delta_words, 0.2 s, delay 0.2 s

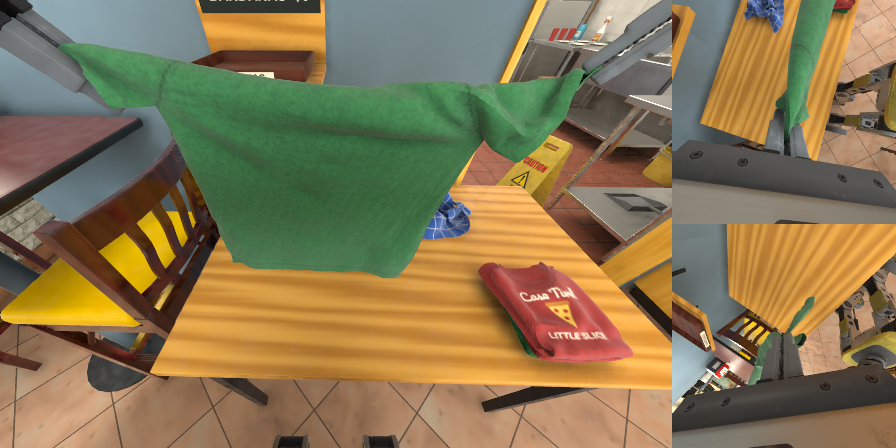R 238 40 238, -49 84 25, 51 50 -70, 2. L -219 66 246, 49 83 25, 6 25 -97, 4. Base. Head 0 45. Camera 525, 0 71 71, 100 0 0

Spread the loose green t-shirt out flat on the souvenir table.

R left 1 away 1 tipaway 0 open 2 L left 1 tipaway 0 open 2 B500500493
